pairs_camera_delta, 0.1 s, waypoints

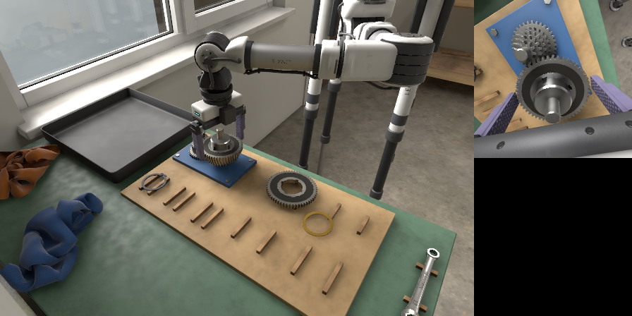R -39 -35 791, 3 79 62, 77 -42 49, 110. Camera 545, -3 -78 -62

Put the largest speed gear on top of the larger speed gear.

position x=+6 y=-11 z=-14 rotation rx=+0.3 ry=-0.2 rz=+0.2
